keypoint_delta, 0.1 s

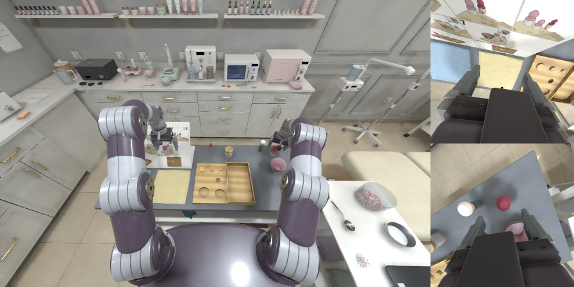R 387 686 589, 8 97 24, 94 0 -33, 81. L -264 599 507, 0 100 0, 100 0 0, 94. Base. Head 0 48. Camera 803, 0 75 67, 100 0 0

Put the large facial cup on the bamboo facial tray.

R508499506504499505503499504 L500500500 B500500500
